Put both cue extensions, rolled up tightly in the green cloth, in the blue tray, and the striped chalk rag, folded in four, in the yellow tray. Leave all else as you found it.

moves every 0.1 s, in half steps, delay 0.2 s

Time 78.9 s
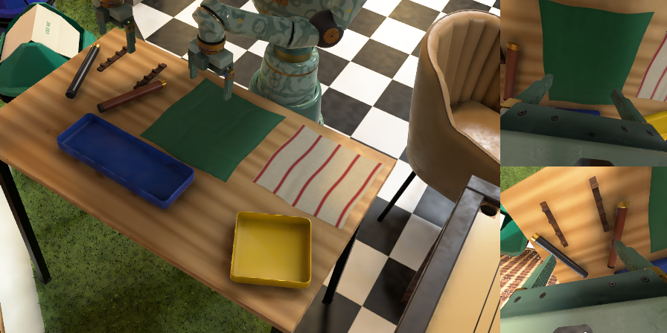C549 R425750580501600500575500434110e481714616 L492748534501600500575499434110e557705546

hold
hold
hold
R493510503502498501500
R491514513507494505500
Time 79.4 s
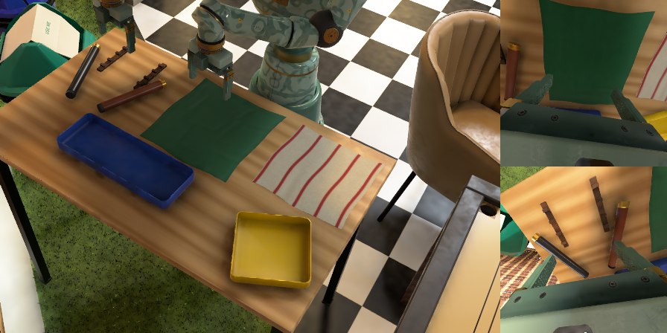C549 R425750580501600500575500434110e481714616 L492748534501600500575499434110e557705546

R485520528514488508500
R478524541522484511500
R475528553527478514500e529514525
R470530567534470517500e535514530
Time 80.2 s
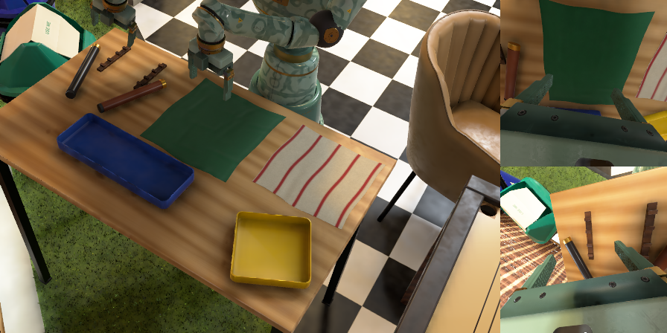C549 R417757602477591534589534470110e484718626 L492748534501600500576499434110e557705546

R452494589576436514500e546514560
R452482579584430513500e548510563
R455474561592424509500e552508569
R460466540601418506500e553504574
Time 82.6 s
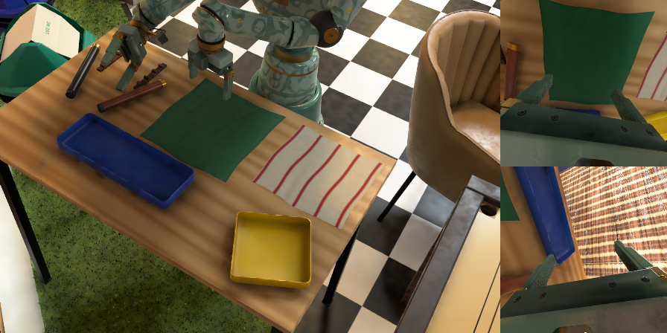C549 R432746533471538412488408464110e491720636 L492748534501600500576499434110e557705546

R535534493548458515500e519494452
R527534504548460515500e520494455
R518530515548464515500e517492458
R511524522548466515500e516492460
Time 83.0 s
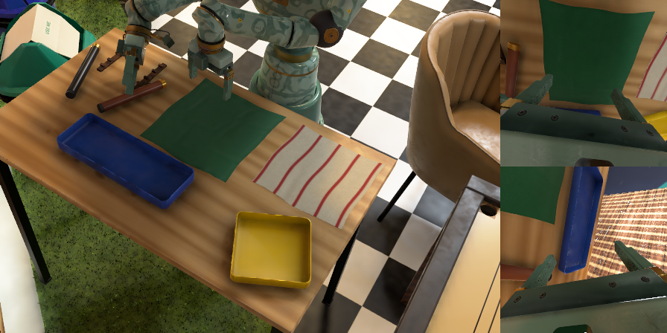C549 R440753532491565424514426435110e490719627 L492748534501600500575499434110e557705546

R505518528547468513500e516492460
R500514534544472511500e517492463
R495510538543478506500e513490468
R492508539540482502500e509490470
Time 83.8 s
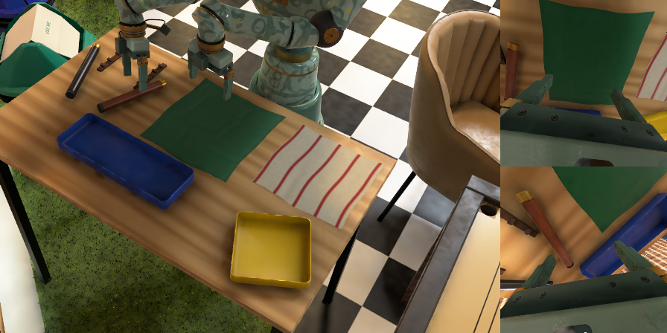C549 R441756547501596473549476416110e486714614 L492748534501600500575499434110e557705546

R485496528524492500500
R484494523520492502500
R486496520518494503500
R488496516516494502500
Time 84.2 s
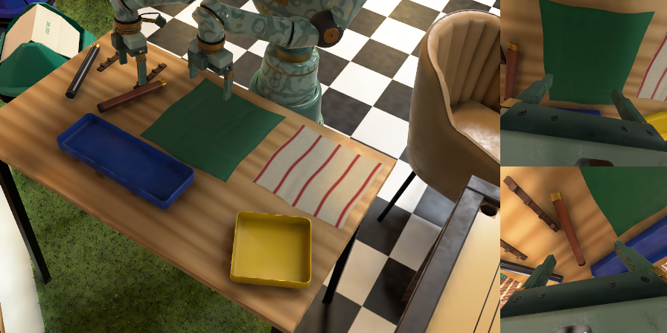C549 R439754553501600490555491417110e484712610 L492748534501600500576499434110e557705546

R492498511512496501500e519500491
R493502507507498500500
R493504503504498501500
hold
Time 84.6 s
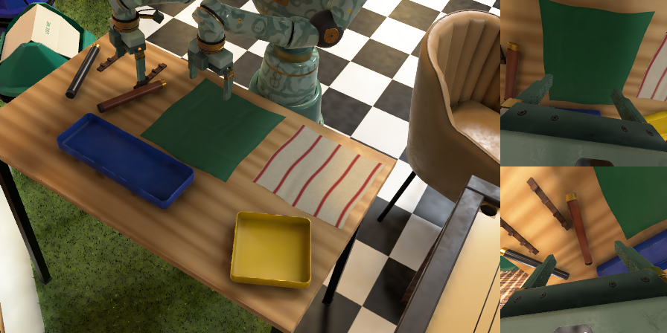C549 R438752556500600499557499418110e483711608 L492748534501600500576499434110e557705546

hold
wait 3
R494508498
R492510497
hold
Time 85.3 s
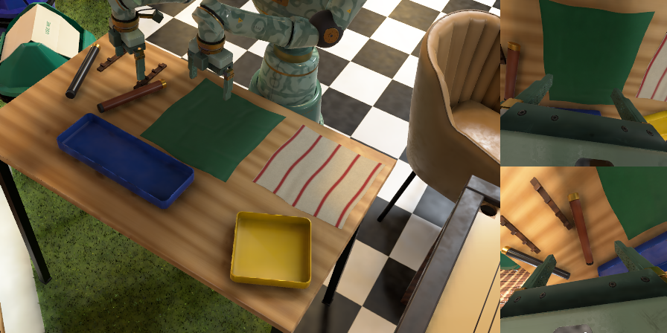C549 R437752556500600500558500418110e482711608 L492748534501600500575499434110e557705546

hold
hold
L519508479500528500486
L544512458500556500472
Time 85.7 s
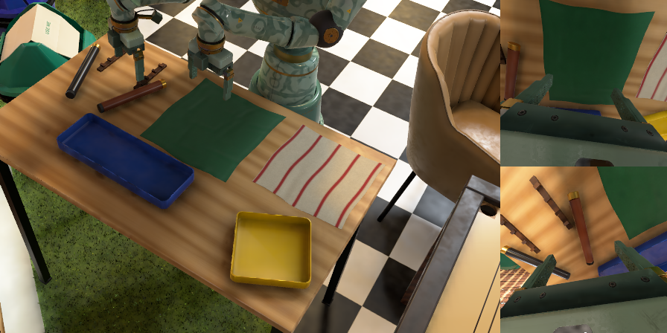C549 R437752556500600500558500418110e482711608 L492748534501600500576499434110e557705546

L559516448500570500500
L559518448500572500486
L559522448500572500500
L557526450501572498487
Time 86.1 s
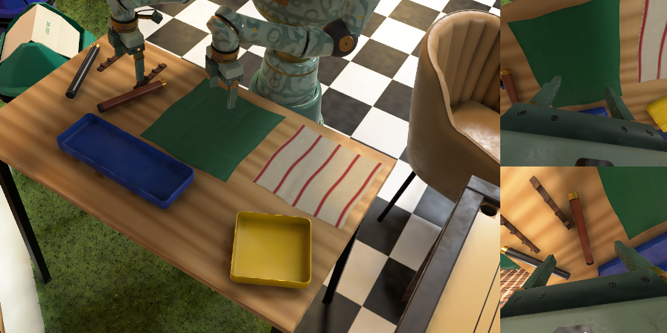C549 R437752556500600500558500418110e482711608 L504750525500600499538499407068e569708538

L556528452501570498500
L556528452500568500487
L551530455500566500500
L549532459500564500490
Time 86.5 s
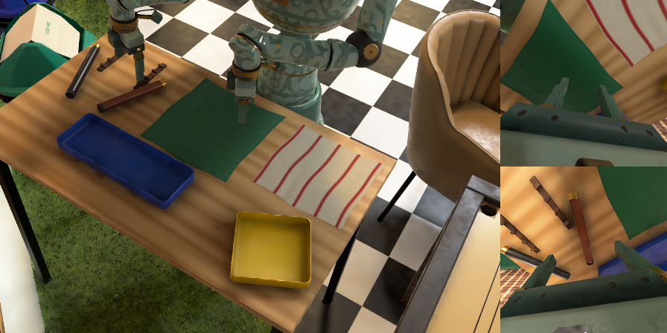C549 R437752556500600500558500418110e482711608 L517755514500600500487500401042e583707530

L545530461500558500500
L537528465500550500500
L521518478500532500500
hold
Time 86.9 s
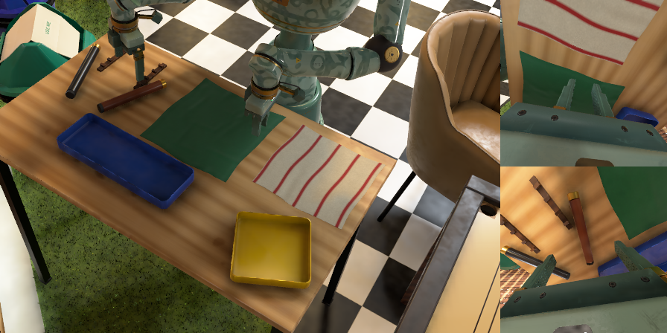C549 R437752556500600500558500418110e482711608 L527760506499600500447500415032e592705526

hold
L496504499
hold
hold
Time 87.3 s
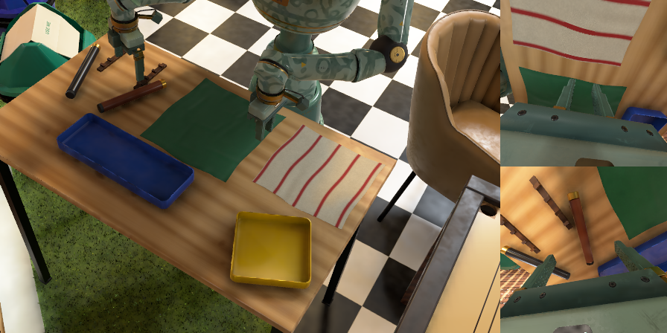C549 R437752556500600500558500418110e482711608 L528761506499600500442500418032e593705525

L494504498
L492506497
L492508497
hold
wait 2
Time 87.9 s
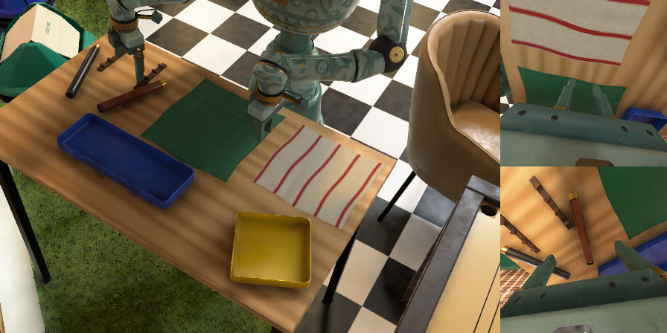C549 R437752556500600500558500418110e482711608 L528762505499600500443500418032e593705526

L497502500
R495504497e530510489 Le533508499
Re534518483 L497502498e532518496
R497504498e538526478 Le534524490
Re540530474 Le535526485
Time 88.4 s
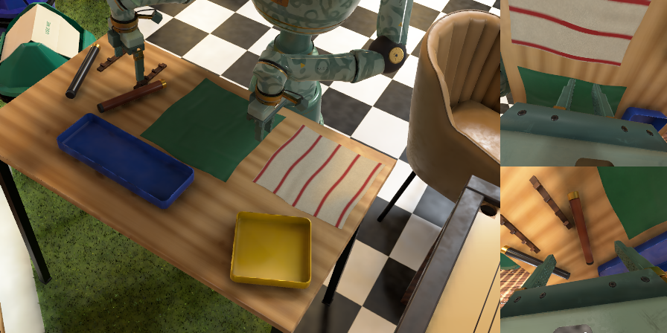C549 R437752556500600500558500418110e482713607 L528762505499600500443500418032e593707525

R497506498e541528470 Le533526484
R496508499e541526470 L497504500e532524486
Re538520473 Le532520489
L496504499
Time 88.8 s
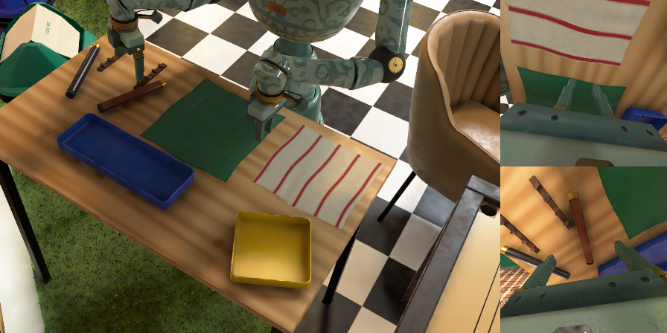C549 R437752556500600499558500418110e485718603 L528762505499600500443499418032e594713522

hold
hold
hold
hold
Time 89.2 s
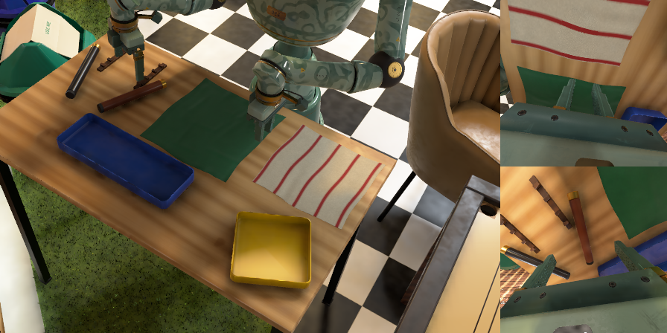C549 R437752556500600500558500418110e486720601 L528761505499600500443499418032e593714522

R497532498501500498460
R497556500501500498460
R497570500500500500460
R496572499500500500484
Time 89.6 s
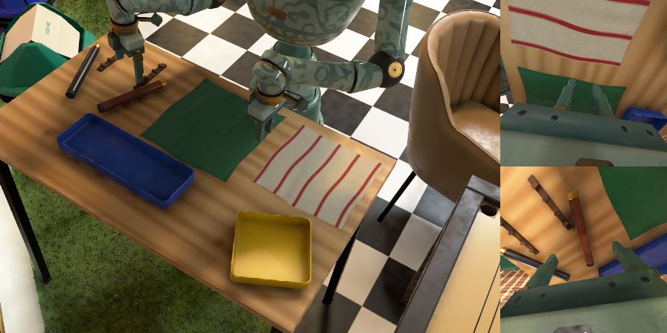C549 R437758556500600500558500418072e484721604 L528762505499600500443500418032e593714522

R496574499
R497570498e504520530
R498564499
R498558499
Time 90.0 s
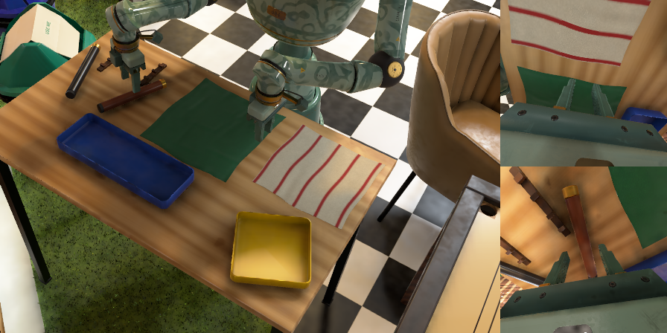C549 R437771557500600501557500418056e480724611 L528762505499600500443500418032e593714522

R497542498
R497532498
R495520497
hold
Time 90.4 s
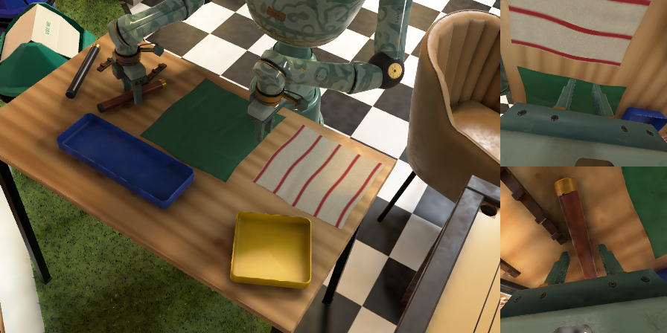C549 R437780557500600501557500418056e477725613 L528762505499600500443500418032e593714521

R497506498
R498504499500498500460
R498506499500500500460
R497506498500500500479
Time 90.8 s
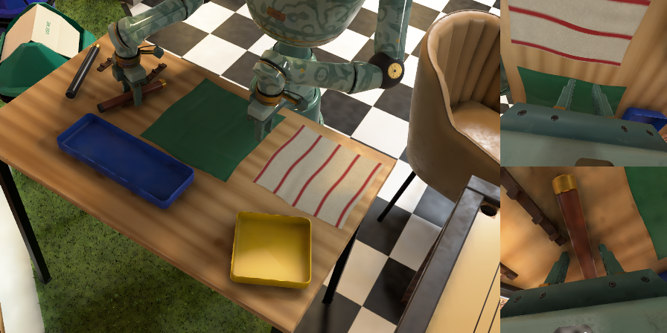C549 R437781557500600500558500418036e477725614 L528762505499600500443500418032e593714521

hold
hold
hold
R503482492
R512460486500498500500
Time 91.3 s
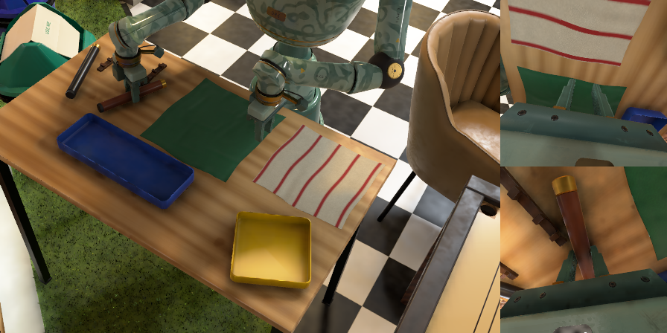C549 R437781557500600500558500418027e477725614 L528762505499600500443500418032e593714521

R524452480500488500500
R537458472500474500500
R544466465502452501500
R549474461503430500500
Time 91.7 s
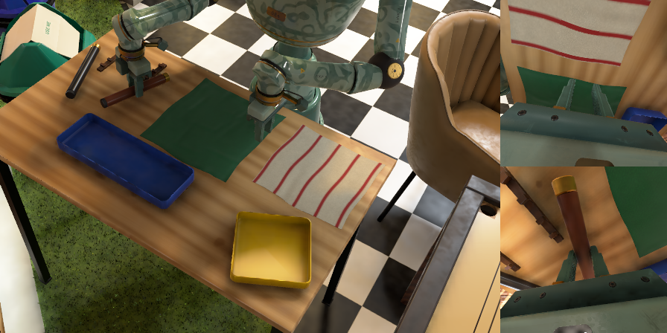C549 R442771553500600500565500424027e483724610 L528762505499600500443500418032e593714521

R554482458501420498500e522498489
R558488456500416500500
R558494456500416500500
R560498454501416498500
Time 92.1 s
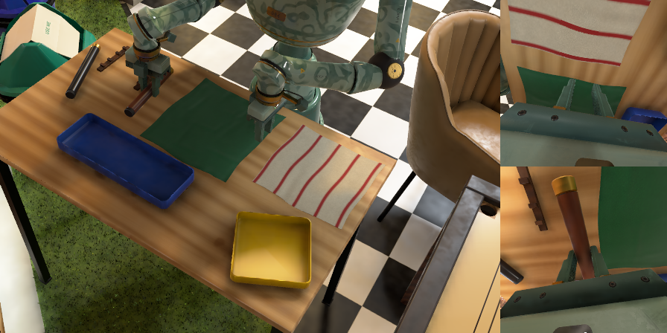C549 R454766545499600500595501470027e484724608 L528762505499600500443500418032e593714521

R560504454501418498500
R558506456500420500500
R558510460498420499500
R555514460498422499500
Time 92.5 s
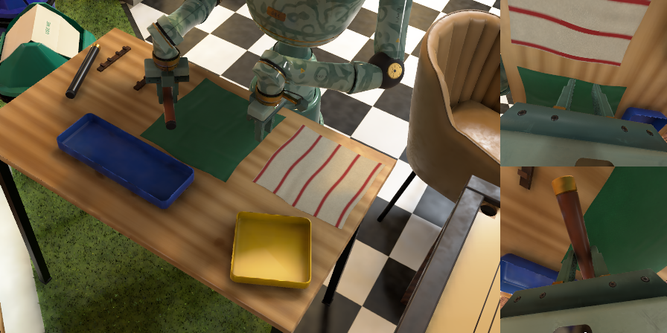C549 R467765536499600501595501530027e482722605 L528762505499600500443500418032e593714521

R552520461500426500500
R547524462500434500500
R543526467498454499500
R537530472498478499500
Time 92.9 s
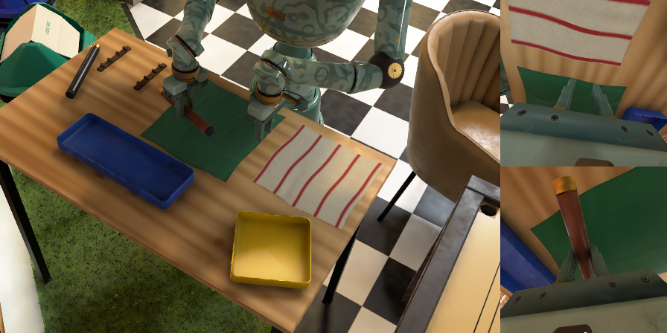C549 R479768528499600501566500575027e480719600 L528762505499600500443500418032e593714521

R532532476498492499500
R525534478
R516536484
R510534490
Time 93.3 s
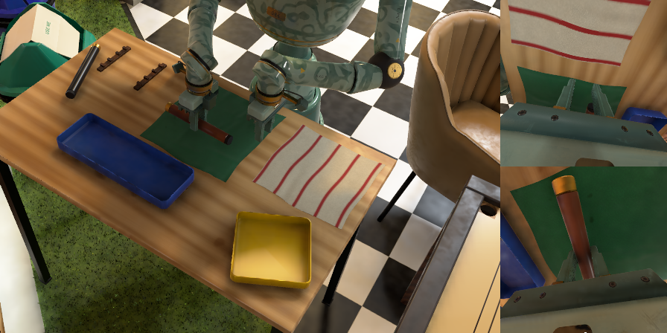C549 R486774523499600500557501582027e482716595 L528762505499600500443500418032e593714521

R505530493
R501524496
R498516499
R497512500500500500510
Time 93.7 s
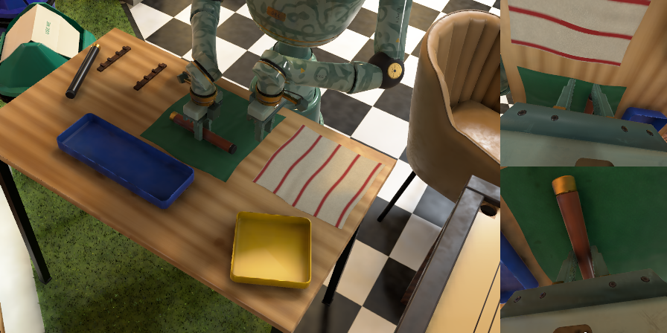C549 R488780521499600500557501582027e483715593 L528762505499600500443500418032e593714521

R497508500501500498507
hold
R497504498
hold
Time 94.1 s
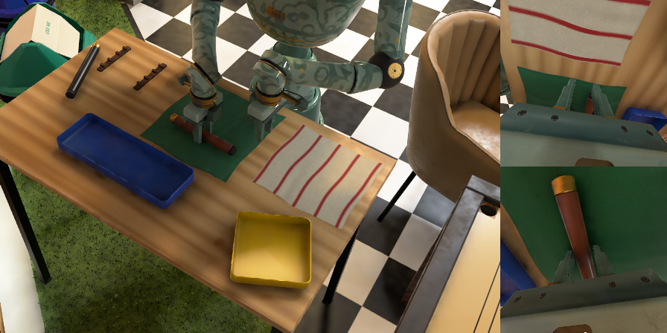C549 R488781521500600500557500582034e483714593 L528762505499600500443500418032e593714521

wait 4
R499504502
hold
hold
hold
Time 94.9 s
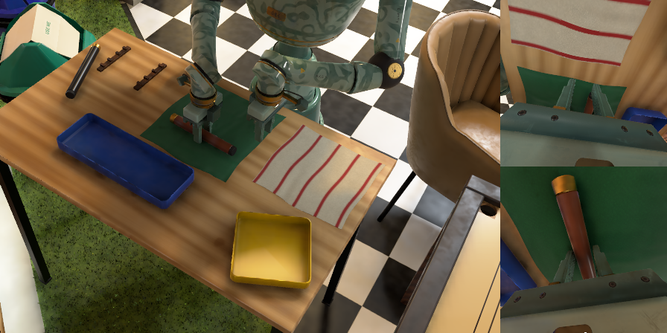C549 R488781521500600500557500582034e483715593 L528762505499600500443500418032e593714521

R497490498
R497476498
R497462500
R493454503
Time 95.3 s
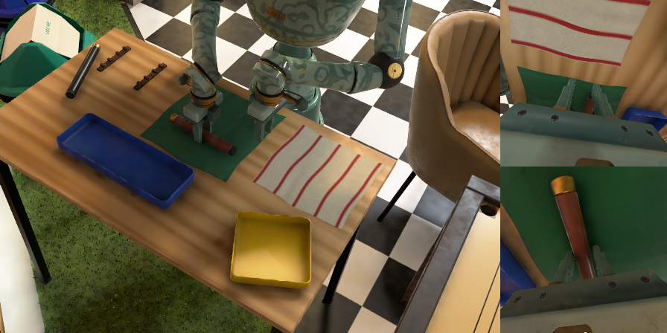C549 R488779521500600500557500582034e483715594 L528762505499600500443500418032e593714521

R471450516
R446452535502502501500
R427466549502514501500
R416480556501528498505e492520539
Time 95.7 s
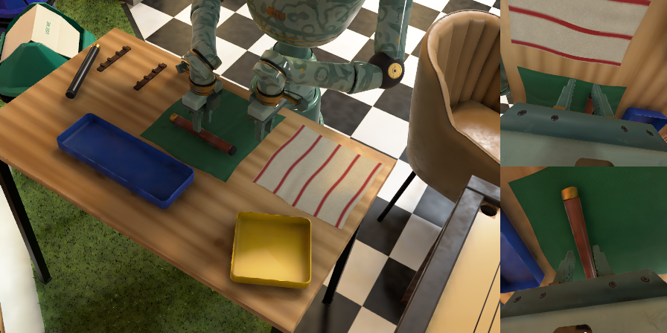C549 R485768524500600499557501582034e482718598 L528762505499600500443500418032e593714521

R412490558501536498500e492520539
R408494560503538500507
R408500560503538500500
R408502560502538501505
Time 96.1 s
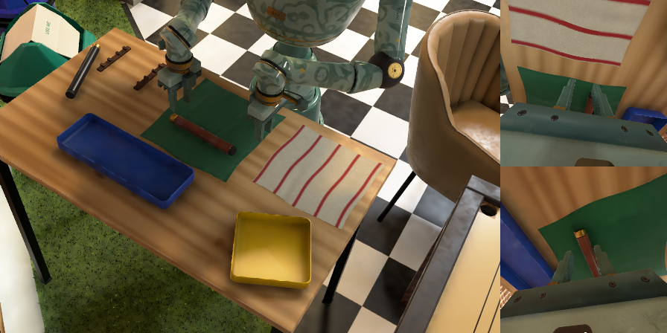C549 R468762535500600499573501569045e477722607 L528762505499600500443500418032e593714521

R410504559502538501500
R410506559501538498506
R410508559501538498500
R410508559502536501500
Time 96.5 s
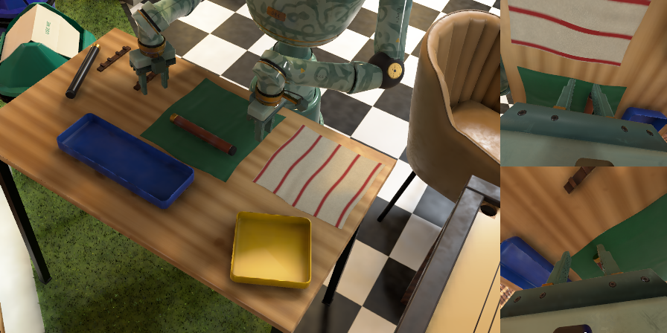C549 R450761548500600500589501546056e472723615 L528762505499600500443500418032e593714521

R414508556502536501500
R415510555500536500500
R416510553500534500500
R417512552503532500500
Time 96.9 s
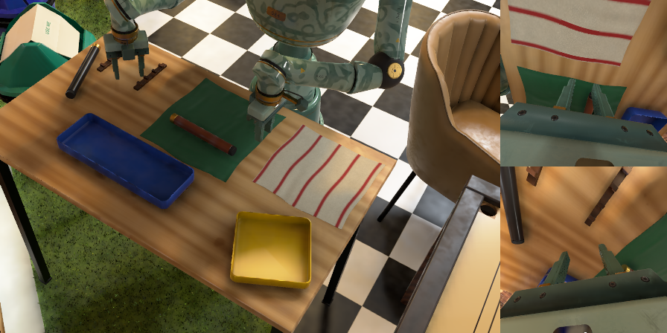C549 R431761561500600500598500520056e465723621 L528762505499600500443500418032e593714521

R421512549500532500500
R422512548500532500500
R423512546500526500500
R426514543502518501500
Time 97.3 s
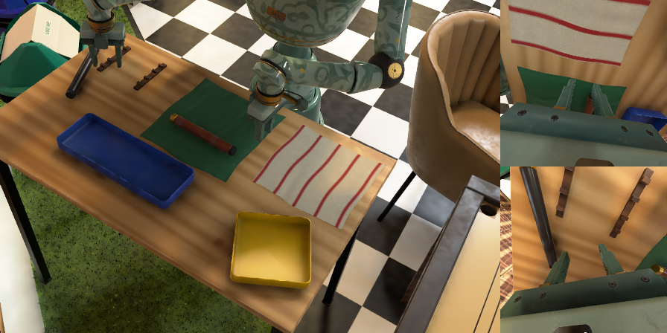C549 R415763572500600500600500495056e458720625 L528762505499600500443500418032e593714521

R431518539502510501500
R439518535
R461514521
R482510505
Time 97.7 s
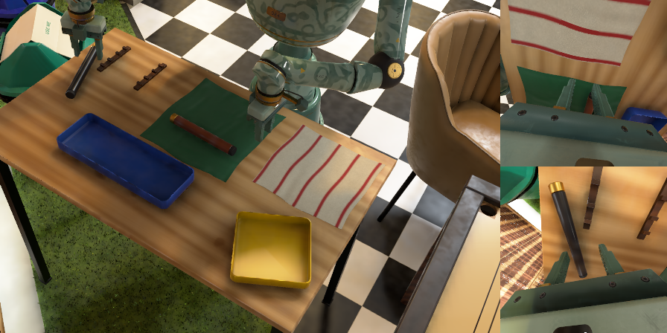C549 R401764582500600501599500483056e451716629 L528762505499600500443500418032e593714521

hold
hold
R493532493
R493556490
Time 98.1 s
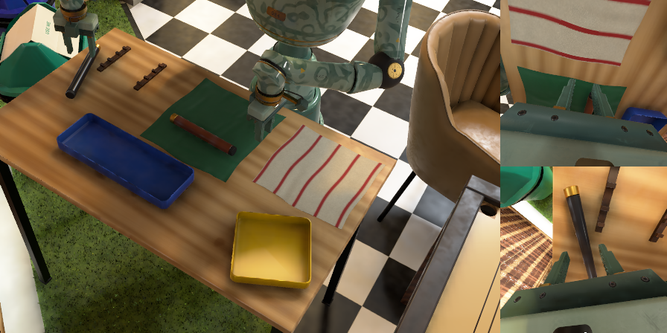C549 R398765584500600501599500483056e450716629 L528762505499600500443500418032e593714521

R493568490
R493566490498500499500
R491554491
R492542494
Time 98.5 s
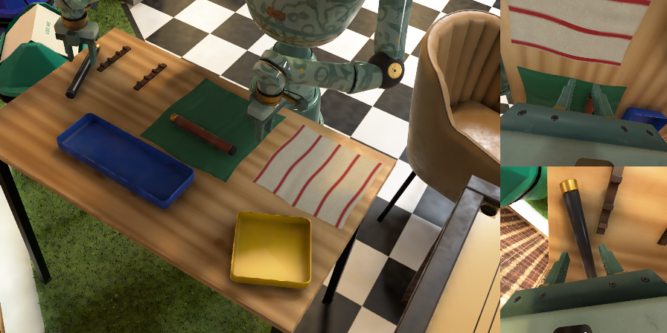C549 R398775583500600501599500483056e449715628 L528762505499600500443500418032e593714521

R493528495
hold
hold
R493508495500500500460
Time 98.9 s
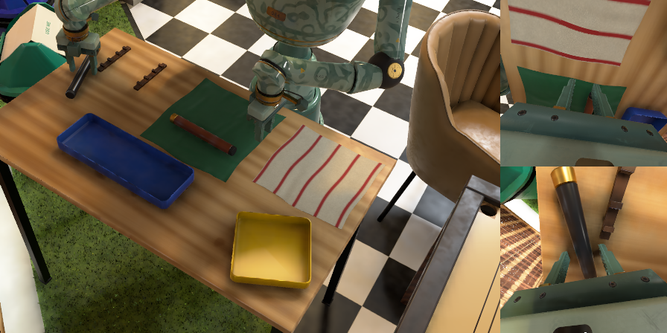C549 R398781583500600500599500483056e449714627 L528762505499600500443500418032e593714521

R492508497500500500460
R492508497500500500469
hold
hold
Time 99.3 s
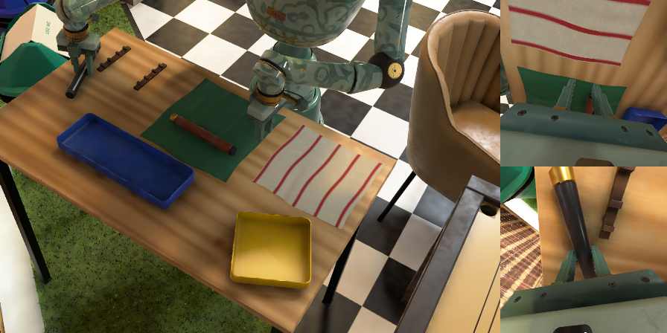C549 R398781583500600500599500483027e449714627 L528762505499600500443500418032e593714521

R493508495
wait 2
R515478486
R537450475
R557448467500496500500
R570464459501490498500
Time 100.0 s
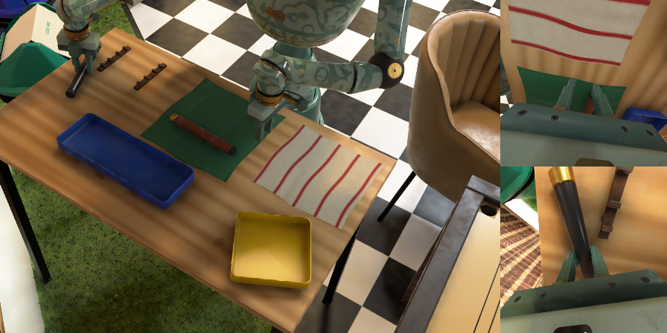C549 R400777581499600500599501483027e452717628 L528762505499600500443500418032e593714521

R580476453501478498500
R587480449501464498500
R591486447501456498500
R592490445501454498500
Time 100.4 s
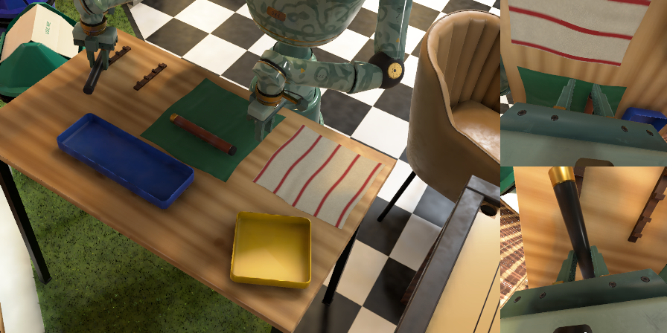C549 R416768573499600500600501495027e462722626 L528762505499600500443500418032e593714521

R594496446501454498500
R595498445501454498500
R595502445500454497500
R595504445500454497500
